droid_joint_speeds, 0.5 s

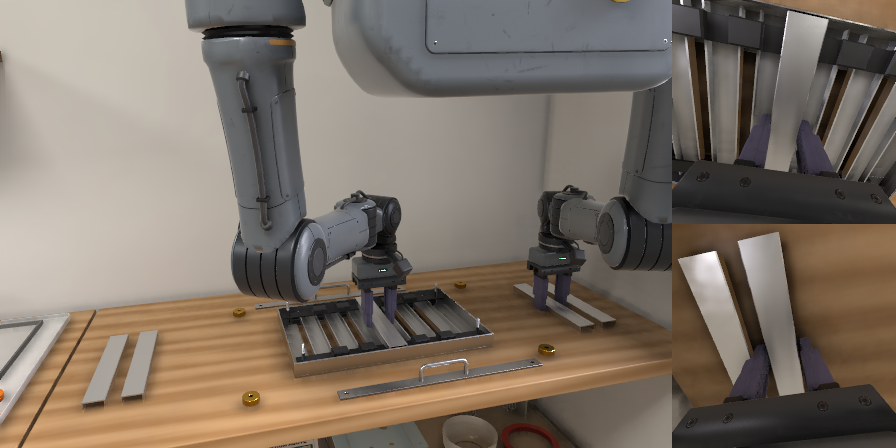R joints -2 -1 19 90 -2 -87 -21, 395 -368 13, 0 0 -100, -5 100 0, 40. L joints 2 -1 -31 88 -15 -90 48, 374 20 33, 0 0 -100, -4 100 0, 34. Torso joints 728. Base. Camera -473 260 458, 95 -18 -26, -19 -98 -3

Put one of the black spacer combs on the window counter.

[-0.04, -0.02, -0.04, 0.20, 0.01, -0.16, 0.03, 0.57, -0.06, -0.01, 0.09, 0.19, -0.03, -0.15, -0.06, 0.75, 0.000, 0.000, 0.000, 0.000]
